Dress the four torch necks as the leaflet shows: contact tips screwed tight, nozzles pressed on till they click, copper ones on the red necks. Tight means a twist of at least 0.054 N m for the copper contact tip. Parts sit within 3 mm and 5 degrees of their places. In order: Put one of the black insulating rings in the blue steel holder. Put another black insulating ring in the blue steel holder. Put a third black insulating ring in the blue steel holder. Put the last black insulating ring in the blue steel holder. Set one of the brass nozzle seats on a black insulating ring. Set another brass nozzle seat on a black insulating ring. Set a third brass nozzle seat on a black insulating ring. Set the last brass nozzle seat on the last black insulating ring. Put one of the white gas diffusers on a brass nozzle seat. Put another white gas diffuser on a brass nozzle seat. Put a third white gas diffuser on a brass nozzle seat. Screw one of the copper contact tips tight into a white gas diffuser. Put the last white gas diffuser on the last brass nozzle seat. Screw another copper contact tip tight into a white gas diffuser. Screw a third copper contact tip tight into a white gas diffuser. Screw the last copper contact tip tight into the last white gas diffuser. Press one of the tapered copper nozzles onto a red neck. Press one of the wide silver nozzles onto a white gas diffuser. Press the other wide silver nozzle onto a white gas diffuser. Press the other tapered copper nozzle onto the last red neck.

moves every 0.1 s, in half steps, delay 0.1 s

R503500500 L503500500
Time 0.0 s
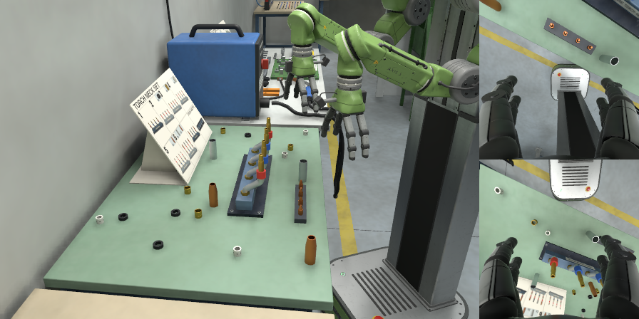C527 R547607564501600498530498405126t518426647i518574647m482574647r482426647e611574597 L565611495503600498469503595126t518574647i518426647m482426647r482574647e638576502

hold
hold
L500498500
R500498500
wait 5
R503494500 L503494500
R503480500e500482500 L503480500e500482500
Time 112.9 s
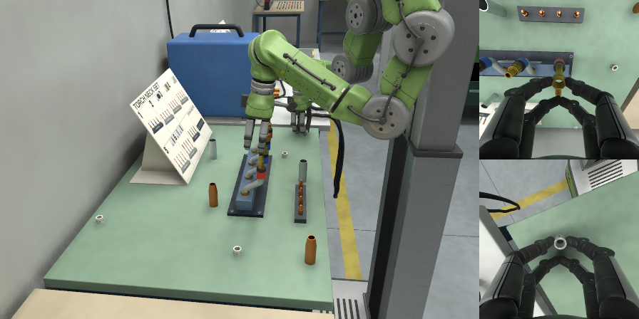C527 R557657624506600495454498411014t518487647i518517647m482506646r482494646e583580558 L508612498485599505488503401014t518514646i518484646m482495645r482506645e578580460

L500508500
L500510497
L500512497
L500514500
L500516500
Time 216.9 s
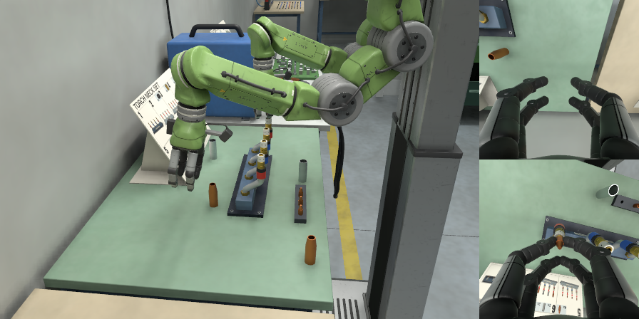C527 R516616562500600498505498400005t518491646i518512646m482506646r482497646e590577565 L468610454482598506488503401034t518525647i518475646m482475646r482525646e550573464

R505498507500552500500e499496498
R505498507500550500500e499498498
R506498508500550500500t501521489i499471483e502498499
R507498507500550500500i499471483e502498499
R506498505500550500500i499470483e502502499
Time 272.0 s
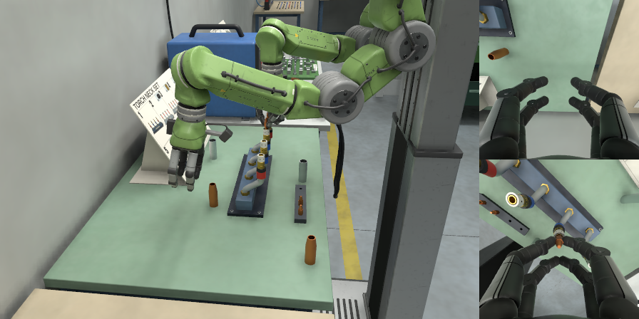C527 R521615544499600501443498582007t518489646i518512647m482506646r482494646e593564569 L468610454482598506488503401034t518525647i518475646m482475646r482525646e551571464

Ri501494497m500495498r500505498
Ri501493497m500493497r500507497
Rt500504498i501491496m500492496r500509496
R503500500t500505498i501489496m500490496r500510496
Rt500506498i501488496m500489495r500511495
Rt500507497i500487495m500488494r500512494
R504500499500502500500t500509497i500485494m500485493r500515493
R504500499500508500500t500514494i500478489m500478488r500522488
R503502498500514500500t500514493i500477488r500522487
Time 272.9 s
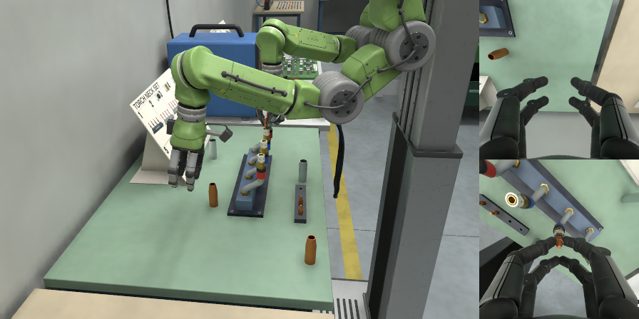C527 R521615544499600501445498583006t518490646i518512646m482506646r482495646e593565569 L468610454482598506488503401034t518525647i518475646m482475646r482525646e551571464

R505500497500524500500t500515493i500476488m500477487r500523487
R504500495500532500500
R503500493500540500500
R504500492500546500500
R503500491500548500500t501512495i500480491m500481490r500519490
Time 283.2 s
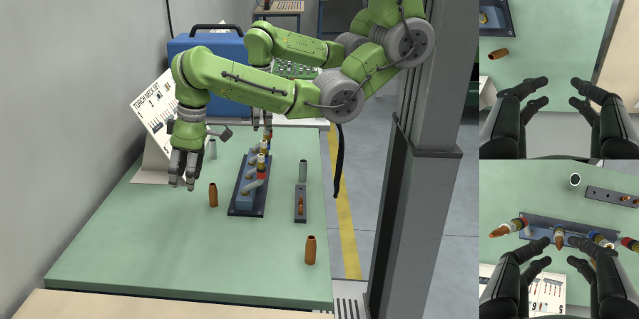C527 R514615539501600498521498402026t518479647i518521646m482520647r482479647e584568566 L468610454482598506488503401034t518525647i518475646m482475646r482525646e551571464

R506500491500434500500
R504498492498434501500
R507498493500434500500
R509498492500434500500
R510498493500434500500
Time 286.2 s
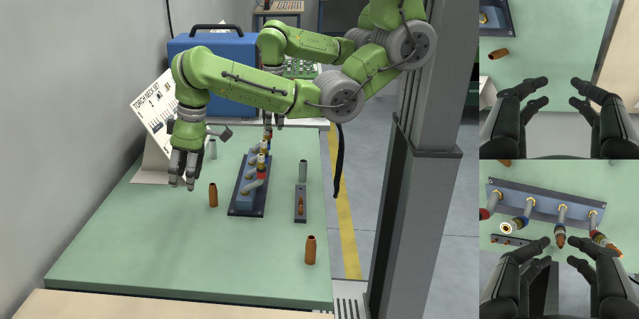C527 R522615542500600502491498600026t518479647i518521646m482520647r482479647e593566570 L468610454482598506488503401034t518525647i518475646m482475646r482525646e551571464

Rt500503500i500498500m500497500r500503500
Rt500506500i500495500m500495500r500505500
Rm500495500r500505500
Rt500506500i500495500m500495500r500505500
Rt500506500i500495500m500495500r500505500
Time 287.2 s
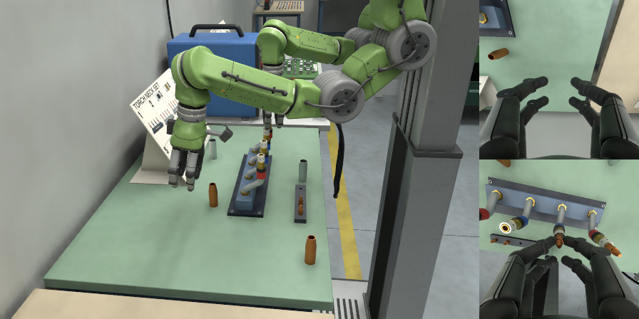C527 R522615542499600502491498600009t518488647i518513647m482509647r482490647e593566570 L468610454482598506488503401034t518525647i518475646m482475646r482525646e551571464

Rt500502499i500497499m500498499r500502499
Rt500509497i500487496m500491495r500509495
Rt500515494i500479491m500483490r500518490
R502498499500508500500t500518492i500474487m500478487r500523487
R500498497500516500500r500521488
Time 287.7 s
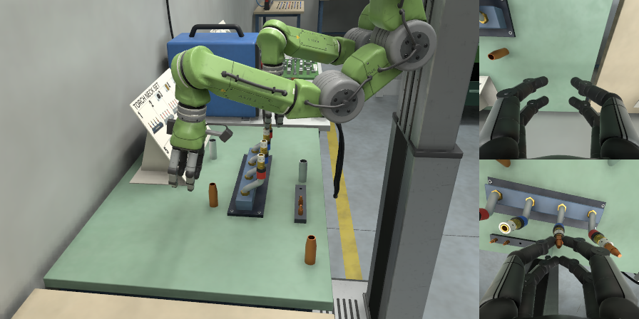C527 R522615542500600502492498600006t518489646i518511646m482505645r482494645e593566569 L468610454482598506488503401034t518525647i518475646m482475646r482525646e551571464

R500498497500526500500r500521488
R501498494500536500500
R500498493501544502500
R500498493501548502500
R497498492498552501500
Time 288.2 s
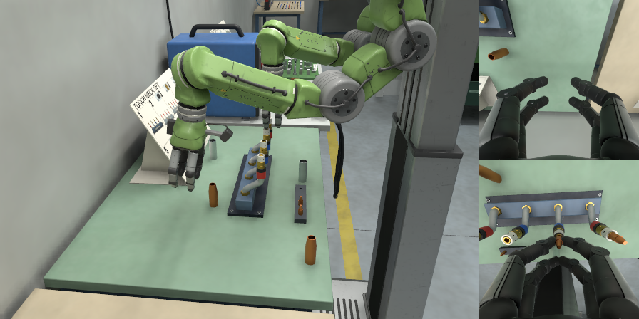C527 R522615540500600502524498597005t518489646i518511646m482505645r482495645e591568569 L468610454482598506488503401034t518525647i518475646m482475646r482525646e551571464

R497498492498552501500
R497498492500552500500
R495498493500550500500
R495498496500550500500
R495498496500552500500
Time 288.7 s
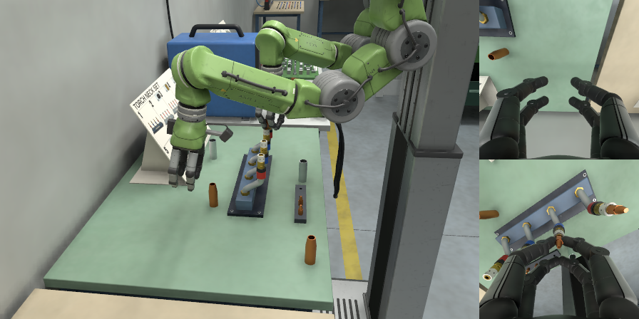C527 R522615538501600501567498575005t518489646i518511646m482505645r482495645e589571568 L468610454482598506488503401034t518525647i518475646m482475646r482525646e551571464

R495498496500552500500
R493500497500550500500
R494500499501550502500
R494498499501552502500
R494498502500552500500
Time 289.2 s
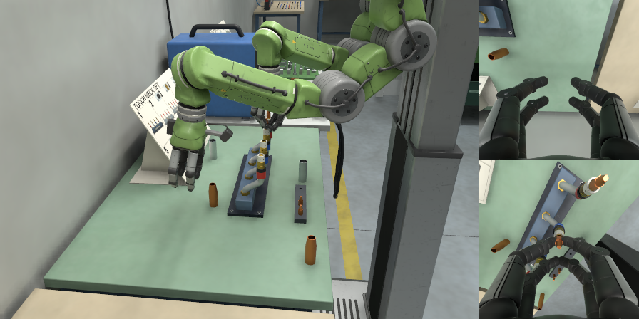C527 R520615536501600501594499534005t518489647i518511646m482505645r482495645e586574567 L468610454482598506488503401034t518525647i518475646m482475646r482525646e551571464

R495498503500550500500
R495498503500550500500
R495498503500550500500
R495498503500552500500e493498497
R495498506500552500500e493496497 Le502508499
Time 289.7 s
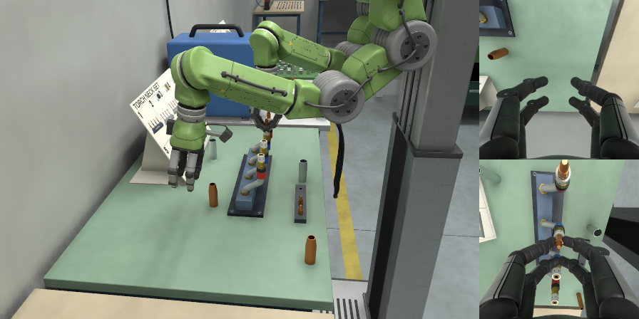C527 R518615536502600500599498486005t518489647i518511646m482505645r482495645e584576566 L468610454482598506488504401034t518525647i518475646m482475646r482525646e551570464

R495498506500550500500e493498497
R496498508503550500500e496496498
R497498509503552500500
R497498509500552500500
R498498511500552500500e497502500
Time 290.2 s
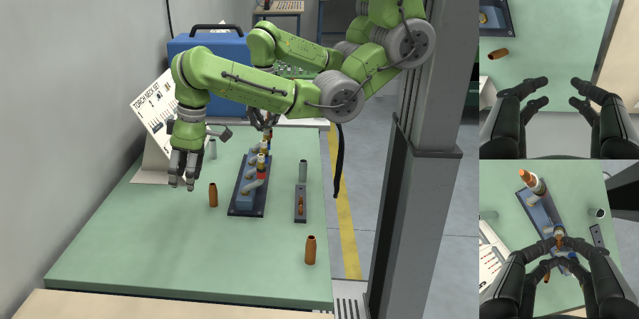C527 R516615536502600499581498441005t518490647i518511646m482505645r482495645e583576566 L468610454482598506488504401034t518525647i518475646m482475646r482525646e551571464

R500498510500550500500e499496498 Le500508500
R500500510500550500500
R501500512500552500500
R502500513502552499500e500498500
R501500512502550499500e500496500
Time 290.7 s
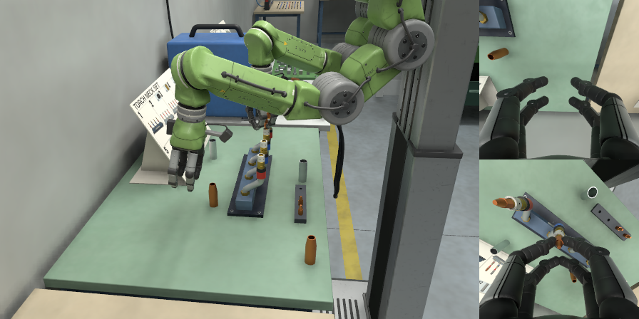C527 R514615538501600498543498410005t518490646i518511647m482505645r482495645e582576565 L468610454482598506488504401034t518525647i518475646m482475646r482525646e551571464

R502500510500550500500e500498500
R504498512500550500500e503500500
R504500512500550500500e503498500
R505500511500552500500i499474486e504498502
R506498513500552500500e506498501
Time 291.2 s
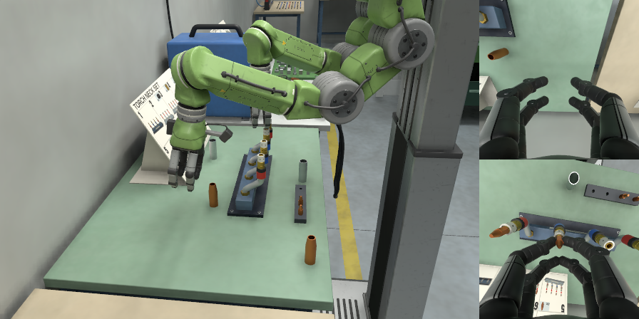C527 R513615540500600498496498400005t518490646i518512647m482505645r482495645e583576565 L468610454482598506488504401034t518525647i518475646m482475646r482525646e551571464

R508500511500550500500e506500501
R508500511500550500500e504500502
R507500510500550500500e504498502
R508500509502550499500i499474486e506498501
R510500510502550499500i499474486
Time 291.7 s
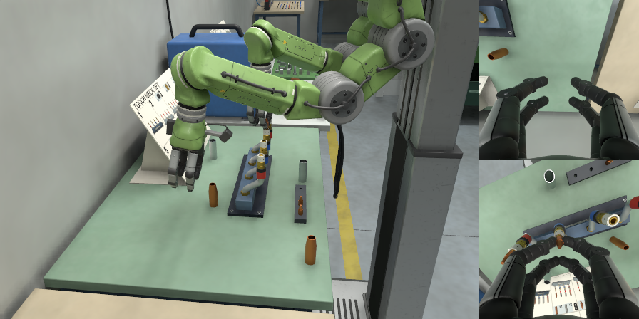C527 R513615542499600498450498413005t518490646i518512647m482505645r482495645e584576566 L468610454482598506488504401034t518525647i518475646m482475646r482525646e551571464

R511500509500552500500i499474486
R510498508500552500500t501515492i499474486e509498503
R512500506500550500500i499474486e509494503
R512500506500550500500i499474486e509496503
R513500505499550498500i499474486e508500501
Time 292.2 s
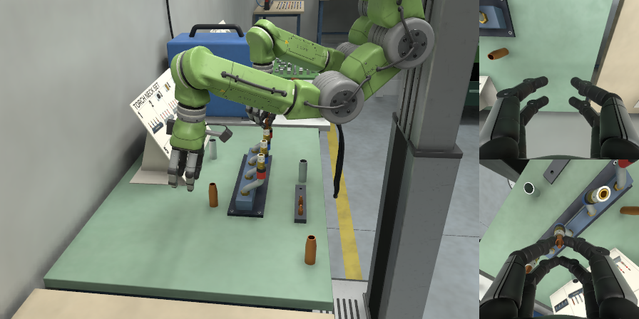C527 R515615544498600499415498447005t519490646i518512647m482505645r482495645e587576566 L468610454482598506488504401034t518525647i518475646m482475646r482525646e551571464

R512498504499550498500i499474486e507502503
R512498504500552500500i499473486e508500501
R511498502500552500500e508498501
R513498501500550500500
R512498499500550500500
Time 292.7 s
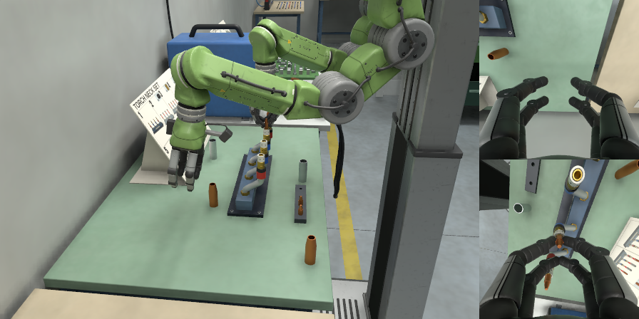C527 R517615545498600500400498494005t519490646i518511647m482505645r482495645e588577567 L468610454482598506488504401034t518525647i518475646m482475646r482525646e551571464

R512498499500550500500
R513496498500550500500
R512498496500546500500
R510498498498540501500
R509498499497530500500
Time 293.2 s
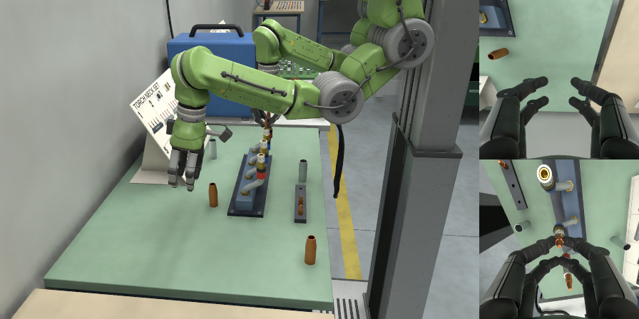C527 R519615545498600501408498539005t519490646i518511647m482505645r482495645e589579568 L468610454482598506488503401034t518525647i518475646m482475646r482525646e551571464

R507498500499520498500
R506498498500510500500
R504498499
hold
hold
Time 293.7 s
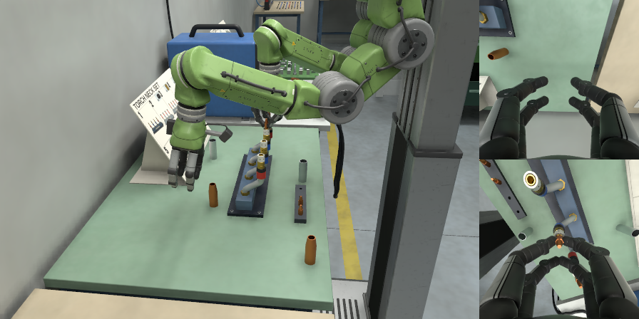C527 R519615545498600501414498551006t519490646i518512647m482505645r482495645e589579568 L468610454482598506488503401034t518525647i518475646m482475646r482525646e551571464

Rt500508497i500486494m500489495r500511495
Rt500499500i500499500m500499500r500501500
Ri500501500m500501500r500499500
Rt500498500i500501500m500501500r500499500
Ri500501499m500502499r500498499
Rt500497499i500502499m500502499r500498499
Rt500492500i500507499m500511500r500490500
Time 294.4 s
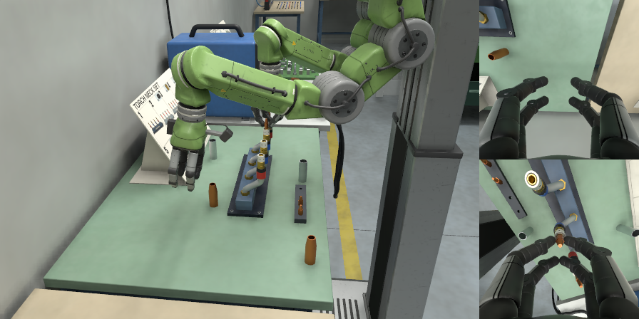C527 R520615545498600501414498550012t519487646i518515647m482508645r482492645e590579568 L468610454482598506488503401034t518525647i518475646m482475646r482525646e551571464

Ri500509499m500512501r500488501
Rt499494500i500506500m500511501
Rt499498500i500502500r500494501
hold
Ri500499500
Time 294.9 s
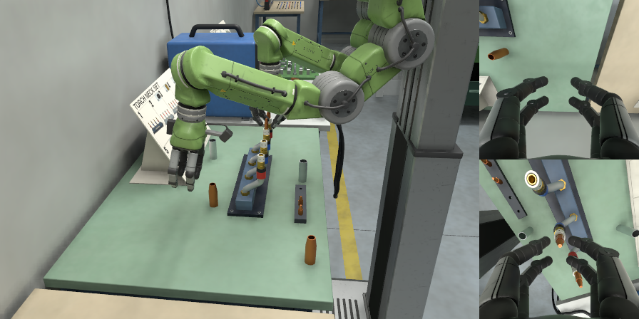C527 R520615545498600500414498550026t518479646i518522646m482520646r482480646e589579567 L468610454482598506488503401034t518525647i518475646m482475646r482525646e551571464

R503498500500494500500
R501498502500486500500
R498498504500474500500
R496496505500460500500
R495498503500448500500
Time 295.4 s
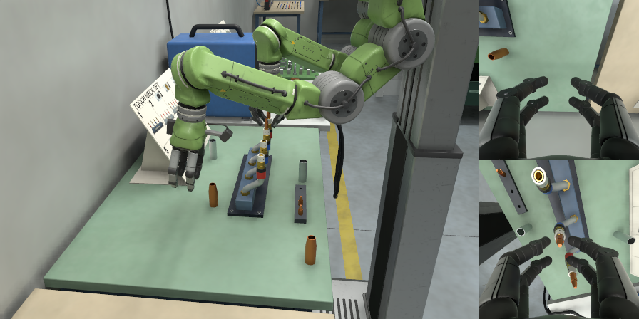C527 R519615545499600500405499532026t518479646i518521646m482520646r482480646e589578567 L468610454482598506488503401034t518525647i518475646m482475646r482525646e551571464

R494498502500440500500
R492500503500436500500
R491500501500434500500
R493498500498434501500e497484500
R492498499498434501500
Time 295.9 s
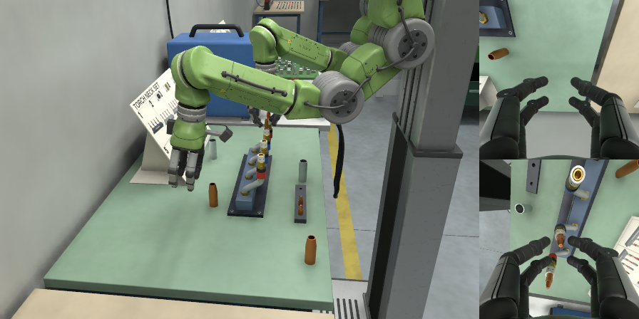C527 R516614545499600499404499473026t518479646i518521646m482521646r482480646e588575567 L468610454482598506488503401034t518525647i518475646m482475646r482525646e551571464

R493498497501434502500
R494498495501434502500
R494500495500434500500
R494500492500434500500
R496500491500436500500
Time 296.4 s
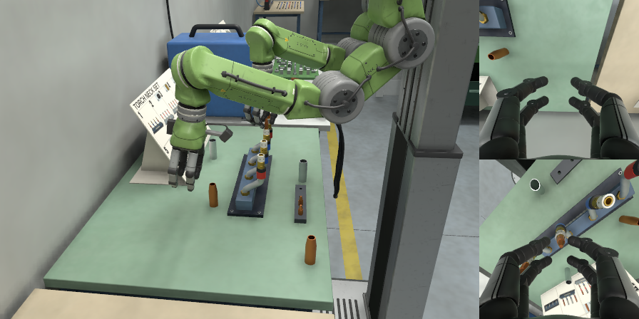C527 R514615543500600499438499421026t518479646i518521646m482521646r482480646e586572566 L468610454482598506488503401034t518525647i518475646m482475646r482525646e551571464

R497500492500434500500
R497500492498434501500
R499500491498434501500
R499500491500434500500e498484501
R500498490500434500500
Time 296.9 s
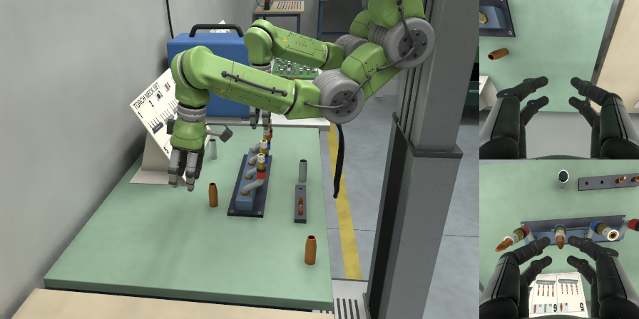C527 R513615540501600498496498400026t518479646i518521646m482521646r482480646e585569566 L468610454482598506488503401034t518525647i518475646m482475646r482525646e551571464

R502498489500434500500
R505498489500436500500
R506498491498436501500
R507498493498434501500
R508498494500434500500
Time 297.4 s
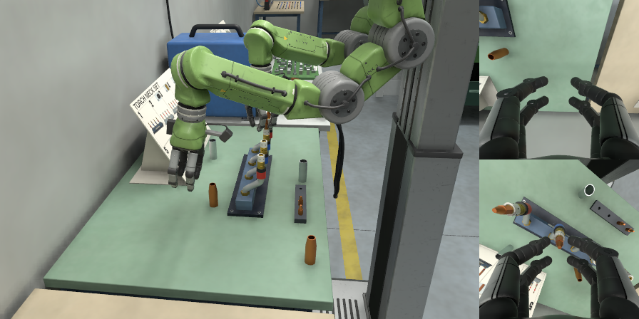C527 R515615538502600499555498417026t518479646i518521646m482521646r482480646e585567566 L468610454482598506488503401034t518525647i518475646m482475646r482525646e551571464

R510498493500434500500
R510500493500434500500
R510500493500434500500
R510498493498434501500
R512500496498434501500
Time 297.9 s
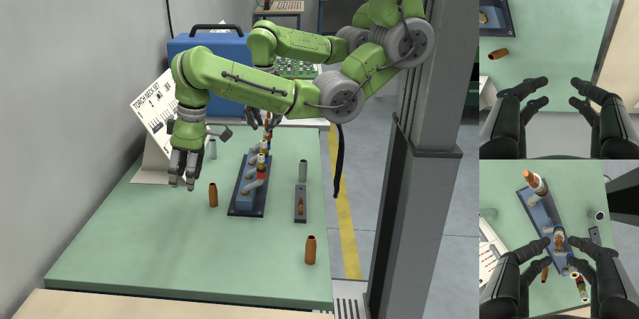C527 R517615536502600500594498465026t518479646i518521646m482521646r482480646e586564567 L468610454482598506488503401034t518525647i518475646m482475646r482525646e551571464

R513500498500436500500
R513500498501436502500e508502504
R512498499501434502500e508508504
R513498501500434500500e507508503
R509498503500434500500e507502503
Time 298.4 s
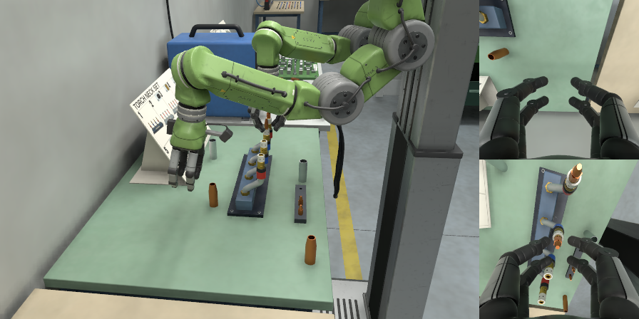C527 R520615536501600501596498527026t518479646i518521646m482521646r482480646e588564568 L468610454482598506488503401034t518525647i518475646m482475646r482525646e550572464

R509500503500434500500e507502503
R511500505500434500500e507502503
R510500508500434500500e509506503 Le500500500
R510500508500434500500e508504501
R509500506500434500500
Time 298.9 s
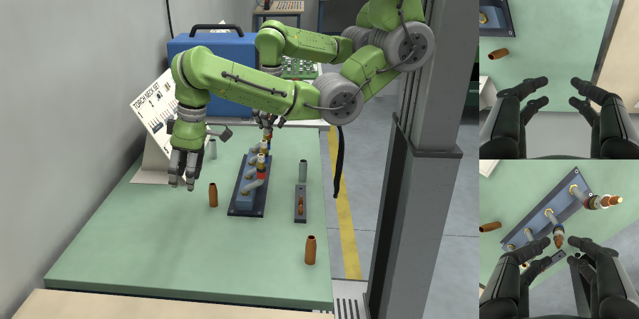C527 R522615538501600502563498578026t518479646i518521646m482521646r482480646e591565569 L468610454482598506488503401034t518525647i518475646m482475646r482525646e550572464

R507500507500434500500
R507500510500434500500
R504498509500438500500
R504500509500444500500
R505500507500456500500
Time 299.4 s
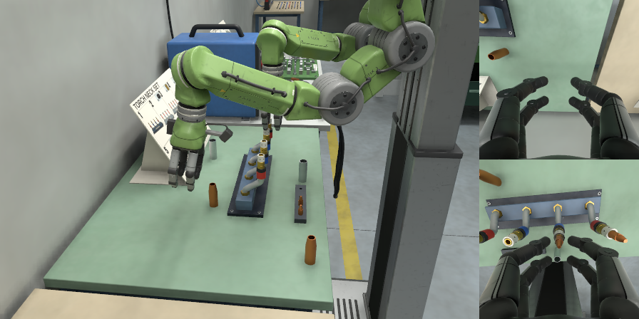C527 R522615541500600502508498600026t518479646i518521646m482521646r482480646e593562570 L468610454482598506488503401034t518525647i518475646m482475646r482525646e550572464

R503500505500468500500
R502498503500480500500
hold
R503500500
hold
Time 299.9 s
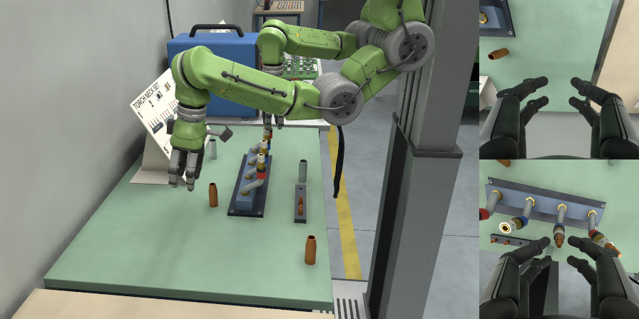C527 R522615542500600502492498600026t518479646i518521646m482521646r482480646e593561570 L468610454482598506488503401034t518525647i518475646m482475646r482525646e550572464

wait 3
Re499512498 Le500498500
R500500500t500502500i500498500m500498500r500502500
Rt500505500i500496500m500496500r500505500
Ri500496500
Rt500505500i500496500m500496500r500505500
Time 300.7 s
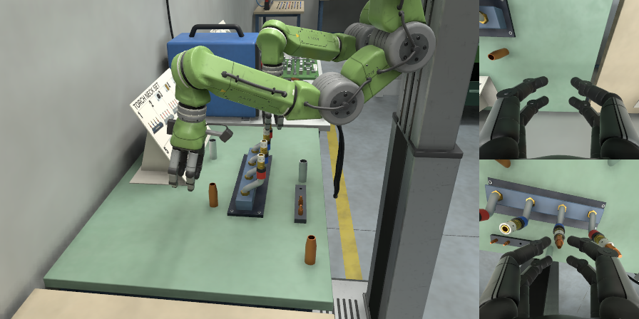C527 R522615542500600502492498600020t518482646i518519646m482518646r482482646e593563570 L468610454482598506488503401034t518525647i518475646m482475646r482525646e550572464

Rt500505500i500496500m500496500r500505500
Rt500505500i500496500m500496500r500505500
Rt500505500i500496500m500496500r500505500
Rt500502500i500496500m500496500r500505500
Rt500499500i500495500m500496500r500505500
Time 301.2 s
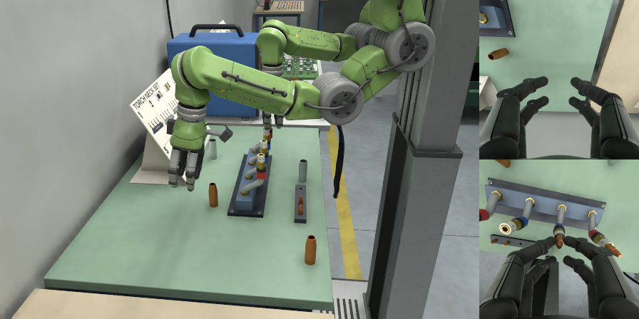C527 R522615542500600502492498600009t518489647i518514647m482513646r482489647e593563570 L468610454482598506488503401034t518525647i518475646m482475646r482525646e550572464

Ri500501500m500496500r500505500
Ri500501500m500496500r500505500
Rm500496500
Rm500495500
Rt500504499i500495498m500496498r500505498
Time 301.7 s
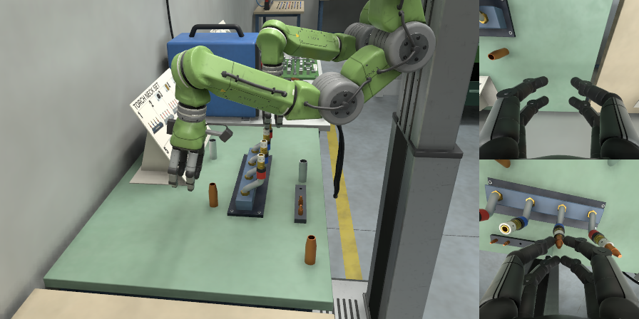C527 R522615542500600502492498600011t518487647i518514647m482508647r482494647e593563570 L468610454482598506488503401034t518525647i518475646m482475646r482525646e550572464

Rt500511496i500485494m500487494r500514493
R502498499500506500500t500516493i500477489m500479488r500523487
R502498496500516500500t500517492i500475488m500477487r500525486
R502498496500526500500m500477487r500524486
R501498494500536500500
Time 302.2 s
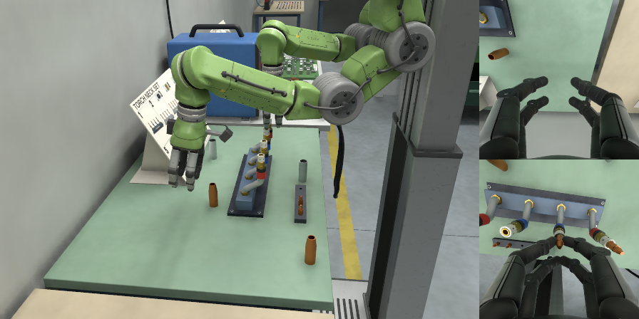C527 R522615541500600502503498600005t518490646i518512646m482507646r482497646e592563570 L468610454482598506488503401034t518525647i518475646m482475646r482525646e550572464

R503498493501544502500
R503498493500548503500
R500498493498550501500
R498498494500552500500
R497498495500552500500
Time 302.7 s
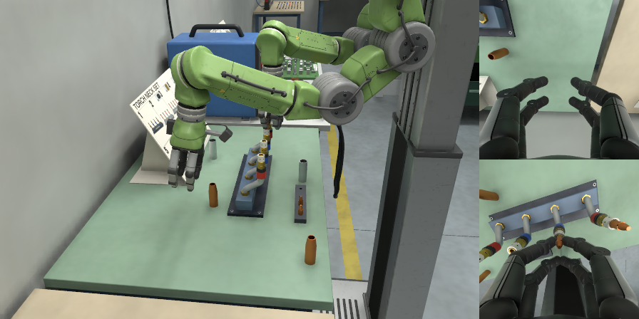C527 R522615539500600502547498588005t518490646i518511646m482507646r482497646e591566569 L468610454482598506488503401034t518525647i518475646m482475646r482525646e550572464

R497498495500552500500
R497498495500552500500
R495498496500550500500
R496498498500550500500
R496498498500552500500
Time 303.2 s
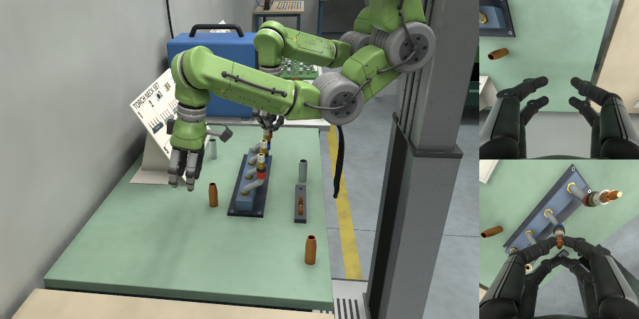C527 R521615537501600501583498556005t518490646i518511646m482507646r482497646e589569568 L468610454482598506488503401034t518525647i518475646m482475646r482525646e550572464

R494498499500552500500
R496498501500550500500
R496500501501550502500
R496500501501552502500
R496498501500552500500
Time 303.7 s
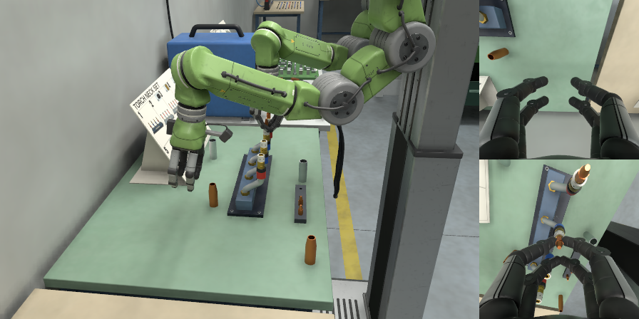C527 R519615536501600501599499510005t518490646i518511646m482507646r482497646e586572567 L468610454482598506488504401034t518525647i518475646m482475646r482525646e550572464

R494498502500550500500
R495498503500550500500
R495498503500552500500
R495498503500552500500
R495498503500550500500
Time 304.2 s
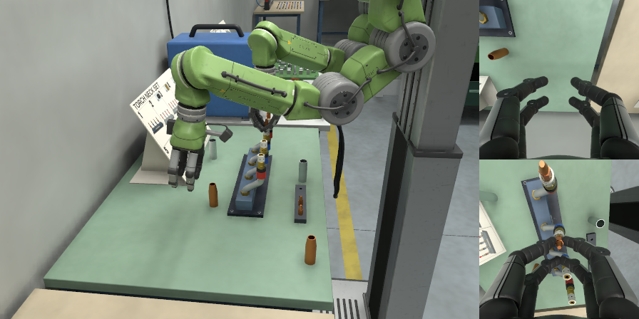C527 R517615536502600500593498462005t518490646i518511646m482507646r482497646e584575566 L468610454482598506488504401034t518525647i518475646m482475646r482525646e550572464

R496498505500550500500
R497498507500552500500
R497498507500552500500e496498498
R500498507502550499500e497494500
R500498507502550499500
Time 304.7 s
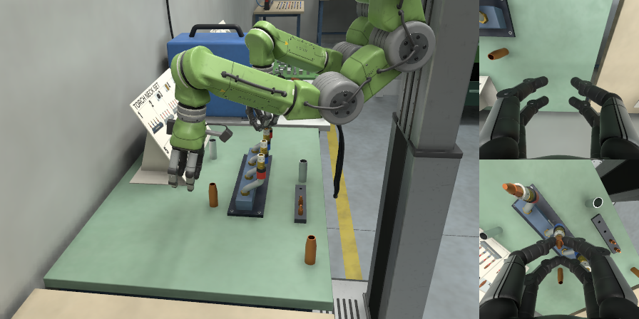C527 R515615537502600499565498424005t518490646i518511646m482507646r482497646e583575565 L468610454482598506488503401034t518525647i518475646m482475646r482525646e551571464

R499498508500552500500
R500498510500552500500e500500500
R501498509500550500500e500496500 Le500506500
R501498509500552500500e500498500
R501498509500552500500e500498500
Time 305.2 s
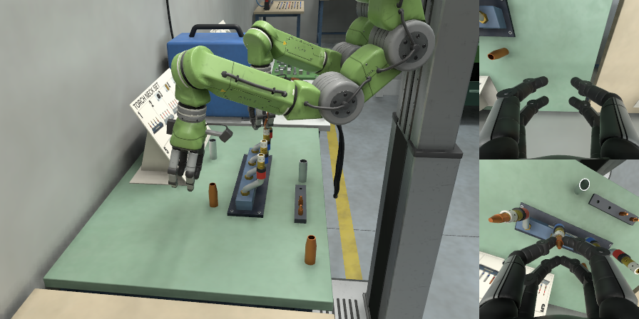C527 R514615539501600498521498402005t518490646i518512646m482507646r482497646e583576565 L468610454482598506488504401034t518525647i518475646m482475646r482525646e551572464

R502498510500552500500e503500500
R504498509500550500500e503498500
R504498509500550500500e503498500
R504500509500550500500e503500500
R506500508500550500500e503502500
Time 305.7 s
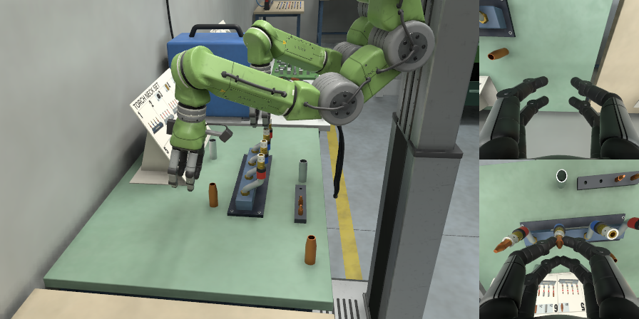C527 R513615541500600498472498404005t518490646i518512646m482507646r482497646e584576566 L468610454482598506488504401034t518525647i518475646m482475646r482525646e550572464

R506500508502552499500e503498500
R506500508502552499500e503500500
R507500510500550500500e506504501
R508500509500550500500e508500501
R507500507500552500500e507498503
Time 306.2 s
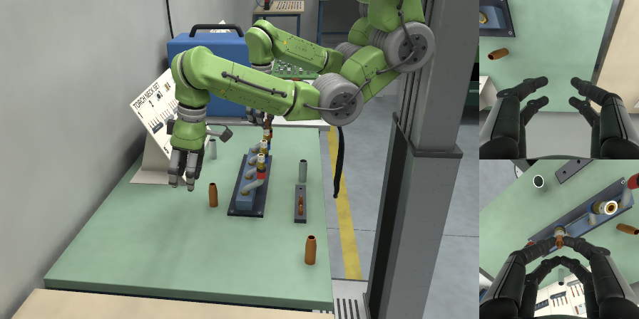C527 R514615543499600498430498428005t518490646i518512646m482507646r482497646e585576566 L468610454482598506488504401034t518525647i518475646m482475646r482525646e550572464

R507500507500552500500e507500503
R509498506500550500500e507500503
R508500504500550500500e507500503
R509500503500552500500
R509498503501552502500e509500503
